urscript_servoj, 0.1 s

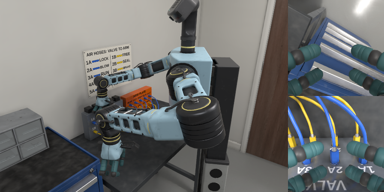R joints 62 30 -72 80 65 -89 -14, 527 -145 970, 0 0 -100, 50 87 0, 25, tips 19 -21 108, 19 20 107, -19 20 108, -19 -20 107. L joints 75 104 -91 136 81 -76 -57, 294 372 1030, 0 -1 -100, -1 100 -1, 33, tips 19 25 110, 19 -25 110, -19 -25 110, -19 25 109. Torso joints 831. Base. Camera 84 919 1549, 17 -91 -37, -99 -17 -2
servoj([1.0810, 0.5162, -1.2542, 1.3919, 1.1417, -1.5489, -0.2374]) # right
rq_move(199) # right
set_thumb([0.019, -0.021, 0.108]) # right
set_index([0.019, 0.020, 0.107]) # right
set_middle([-0.019, 0.020, 0.108]) # right
set_ring([-0.019, -0.020, 0.107]) # right
servoj([1.3008, 1.8223, -1.5966, 2.3804, 1.4093, -1.3215, -0.9867]) # left
rq_move(179) # left
set_thumb([0.019, 0.025, 0.110]) # left
set_index([0.019, -0.025, 0.110]) # left
set_middle([-0.019, -0.025, 0.110]) # left
set_ring([-0.019, 0.025, 0.109]) # left
set_torso([0.831])
set_base([0.000, 0.000, 0.0000])

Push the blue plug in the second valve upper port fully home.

servoj([1.0545, 0.5031, -1.2665, 1.3514, 1.1209, -1.5059, -0.2567]) # right
rq_move(197) # right
set_thumb([0.019, -0.021, 0.110]) # right
set_index([0.019, 0.022, 0.109]) # right
set_middle([-0.019, 0.022, 0.109]) # right
set_ring([-0.019, -0.022, 0.109]) # right
rq_move(178) # left
set_ring([-0.019, 0.025, 0.110]) # left
